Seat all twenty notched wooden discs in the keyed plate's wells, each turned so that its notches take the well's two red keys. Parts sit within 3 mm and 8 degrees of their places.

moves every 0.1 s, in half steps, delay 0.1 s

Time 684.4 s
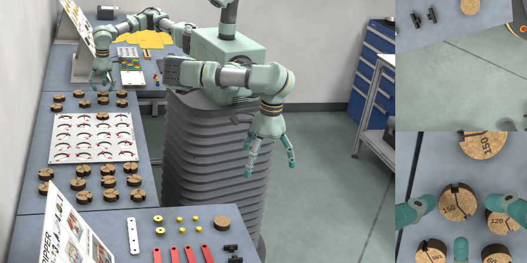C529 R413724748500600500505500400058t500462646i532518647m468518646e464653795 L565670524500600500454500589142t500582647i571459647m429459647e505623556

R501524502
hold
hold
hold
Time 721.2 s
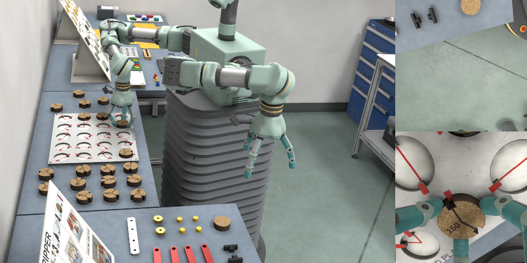C529 R446729676500600500587500549044t500470646i526515646m473515646e425655741 L566670524500600500454500589142t500582647i571459647m429459647e506623557

hold
R501498502t500508498i489493496m512493496
R501494502t500503499i496498499m504498499
R501486502t500499500i501500500m499500500
R501472502t500498500i502501500m498501500
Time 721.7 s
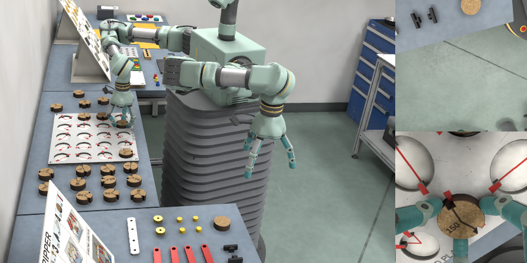C529 R446728676500600500588500548047t500469646i527515646m472515646e425655741 L566670524500600500454500589142t500582647i571459647m429459647e506623557

R500456503t500497500i503502500m498502500
R495446510t500496500i503502500m497502500
R483450536t500496500i504502500m497502500
R471462564t500496500i503502500m497502500
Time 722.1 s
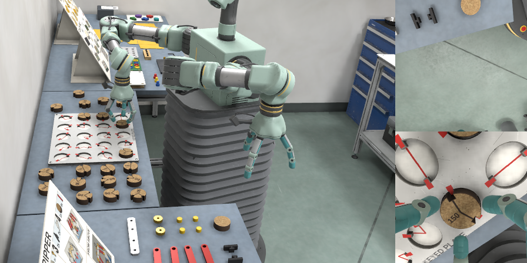C529 R445721677499600500587500548054t500465646i531517646m469518646e426650743 L566670524500600500454500589142t500582647i571459647m429459647e506623557

R459474588
R454484600
R449490604500498500500
R448492602
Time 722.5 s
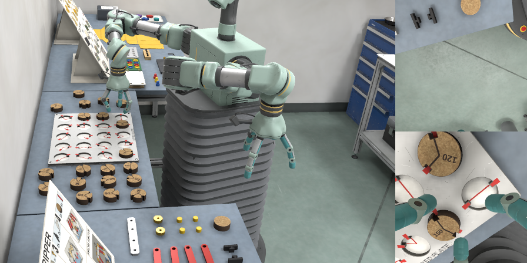C529 R438718692500600500587500549059t500462646i532519646m467519646e433648761 L566670524500600500454500589142t500582647i571459647m429459647e506623557

R447494601
R445494599
R445496602e559496576
R447500601
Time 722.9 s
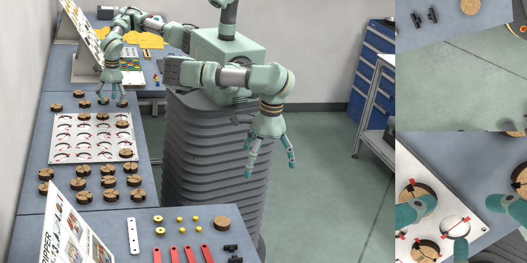C529 R428717708500600500587500549059t500462646i533519646m467519646e443648776 L566670524500600500454500589142t500582647i571459647m429459647e506623557

R448504599500500500500
R451510597
R456512587
R464516575
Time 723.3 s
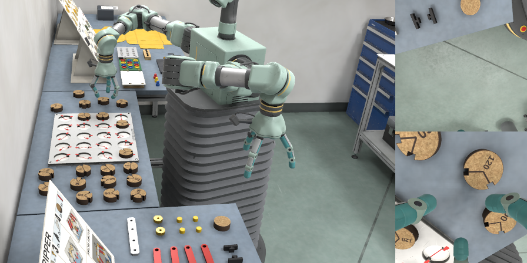C529 R420719724500600499587500549059t500462646i533519646m467519646e452648786 L566670524500600500454500589142t500582647i571459647m429459647e505623556

R474526553
R486534533
R495532515
R500526506
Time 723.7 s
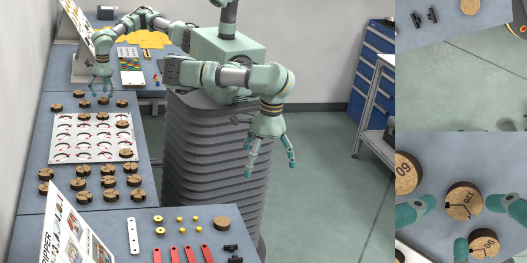C529 R416724731500600500587500549059t500462646i533519646m467519646e455650788 L565670524500600500454500589142t500582647i571459647m429459647e505623556

R501514502
hold
R502500499
hold
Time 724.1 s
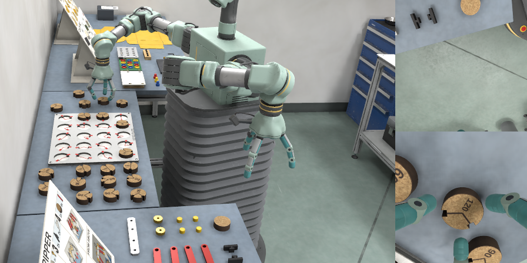C529 R416726731500600500587500549059t500462646i533519646m467519646e454651788 L565670524500600500454500589142t500582647i571459647m429459647e505623556

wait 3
R502496499
hold
hold
R504500502
R505506503
R507512505
R507516505
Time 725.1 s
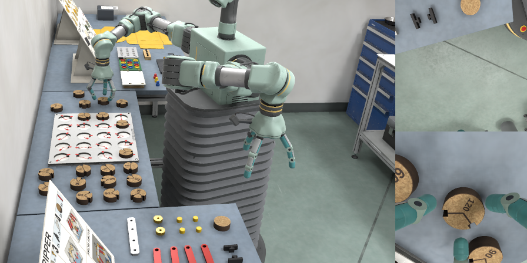C529 R416727731500600500587500549059t500462646i533519646m467519646e454651788 L565670524500600500454500589142t500582647i571459647m429459647e505623556

R504514505
R503512503
R503508503
hold
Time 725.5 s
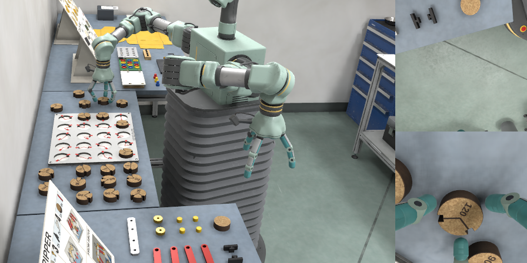C529 R417729732500600500587500549059t500462646i533519646m467519646e454651788 L565670524500600500454500589142t500582647i571459647m429459647e505623556

R503500500
hold
Rt500503500i497498500m503498500
Rt500511500i490494500m510494500
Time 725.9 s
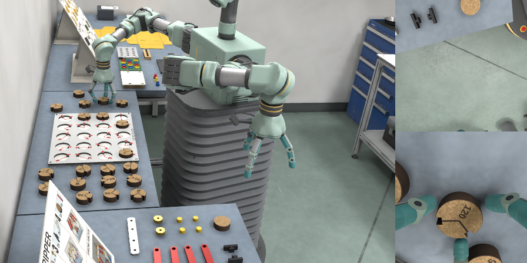C529 R417730732500600500587500549058t500463646i532518646m467519646e454652788 L565670524500600500454500589142t500582647i571459647m429459647e505623556

Rt500511500
Rt500501500i498499500m503499500
Rt500504498i493496497m507496497
Rt500509496i487493494m513492494
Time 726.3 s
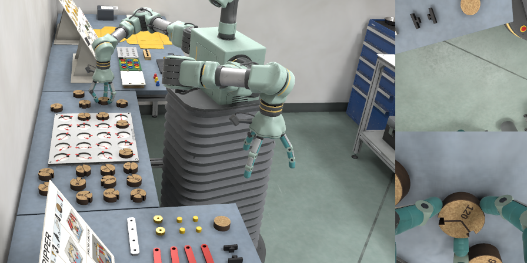C529 R417730732500600500587500549047t500468646i527515647m473516647e454652788 L566670524500600500454500589142t500582647i571459647m429459647e505623556

Rt500513495i484491493m516491493
Rt500512496i485492494m515492494
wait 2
R503484500
R502472499
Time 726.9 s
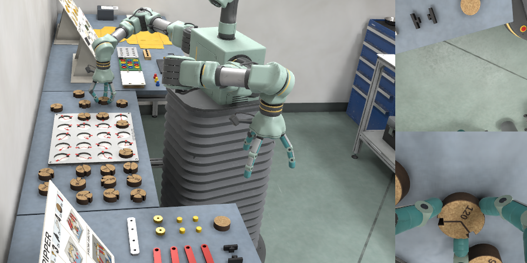C529 R417730732500600500587500549045t500469646i526515646m473515646e455652788 L565670524500600500454500589142t500582647i571459647m429459647e505623556

R502456490500502500500
R503450479500506500500
R510452450500516500500
R515462422500526500500
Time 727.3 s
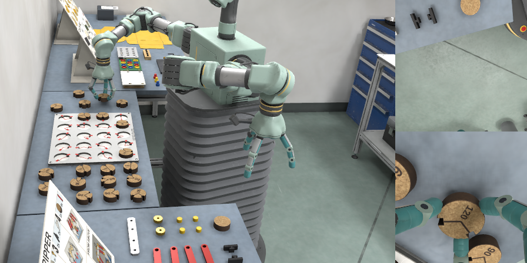C529 R417724730500600500588500548045t500469646i526515646m473515646e454650788 L566670524500600500454500589142t500582647i571459647m429459647e505623556

R522474397500534500500e434484435 Le497504503
R525482384500538500500
R527486377500538500500
R526488376500538500500
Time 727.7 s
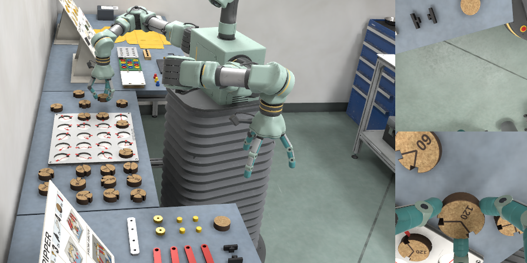C529 R420720714500600500595500531045t500469646i526515646m473515646e443648777 L565670524500600500454500589142t500582647i571459647m429459647e505623556

R524490377500540500500
R522492381500540500500
R521494382499540498500
R524496383499540498500
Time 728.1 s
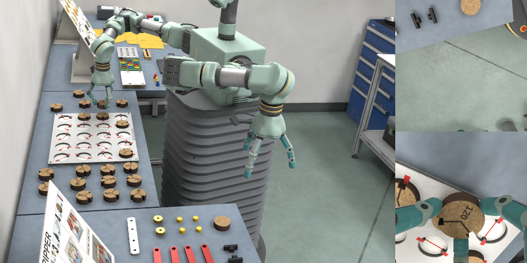C529 R424718694500600500600500509045t500469646i526515646m474515646e432648760 L565670524500600500454500589142t500582647i571459647m429459647e506623556

R526498383499540498500
R529500383500540500500e459510380
R528500382498540501500
R527500380498540501500
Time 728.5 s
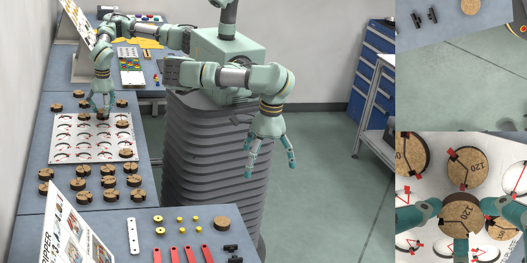C529 R428718674500600500599500486045t500469646i526515646m474515646e425650741 L566670524500600500454500589142t500582647i571459647m429459647e506623556

R525500381498540501500
R522500384500538500500m514491494
R523504391500538500500
R524506396500536500500
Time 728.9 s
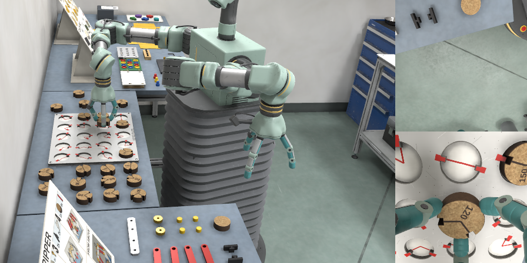C529 R431719655500600500594500465044t500469646i526515646m473515646e422653721 L566670524500600500454500589142t500582647i571459647m429459647e506623556

R523508404498532501500
R523512412498528501500
R516520436498520501500
R510526460498514501500
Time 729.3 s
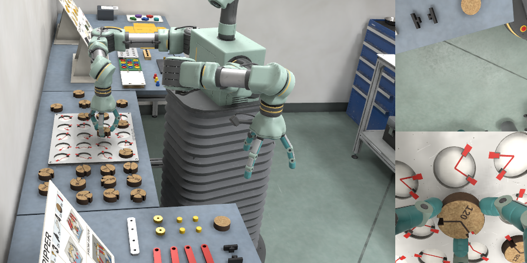C529 R435721638500600501586500448044t500469646i526515646m473515646e423656706 L566670524500600500454500589142t500582647i571459647m429459647e506623556

R506526482
R503522495
hold
hold
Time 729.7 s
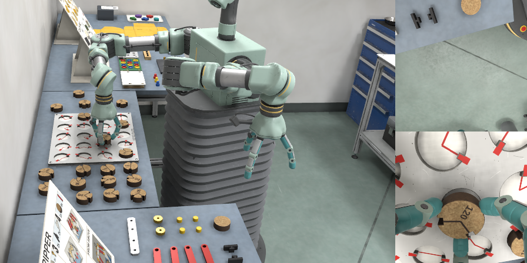C529 R436725635500600500583500445044t500469646i526515646m473515646e424659703 L566670524500600500454500589142t500582647i571459647m429459647e506623556

R501500502
hold
hold
hold
hold
